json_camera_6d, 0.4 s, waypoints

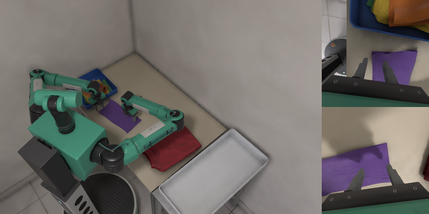R -207 71 1829, 0 61 79, 74 53 -41, 59. L -435 3 1882, 0 62 79, 77 -50 40, 40. Base. Camera 1543, 0 -61 -79
{"right": {"position": [-0.207, 0.071, 1.829], "rotation": [0.670, -0.589, 0.452, 0.742, 0.532, -0.407], "gripper": 0.059}, "left": {"position": [-0.435, 0.003, 1.882], "rotation": [-0.642, -0.604, 0.472, 0.767, -0.502, 0.400], "gripper": 0.040}, "base": [0.000, 0.000, 0.000]}

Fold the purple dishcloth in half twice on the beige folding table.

{"right": {"position": [-0.206, 0.070, 1.829], "rotation": [0.670, -0.583, 0.458, 0.742, 0.528, -0.413], "gripper": 0.055}, "left": {"position": [-0.432, 0.004, 1.881], "rotation": [-0.622, -0.620, 0.478, 0.783, -0.490, 0.383], "gripper": 0.040}, "base": [0.000, 0.000, 0.000]}
